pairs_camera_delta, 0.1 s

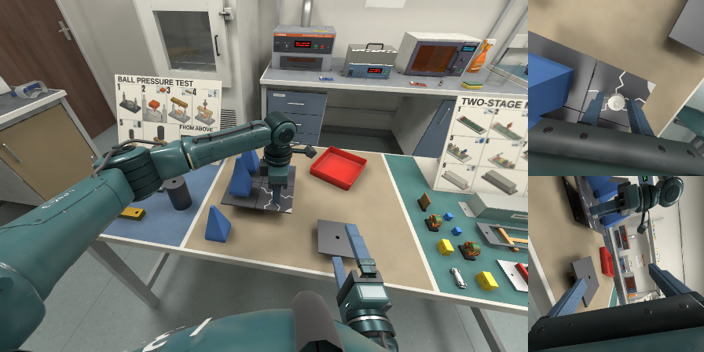R 166 150 439, 1 -64 77, 0 -77 -64, 110. L 34 49 607, 0 74 68, -2 68 -74, 41. Base. Camera 515, 0 -74 -67

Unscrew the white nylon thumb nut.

R: position x=+0 y=+0 z=+0 | L: position x=+0 y=+0 z=+0 rotation rx=+0.0 ry=-0.1 rz=-0.1 grip=-4
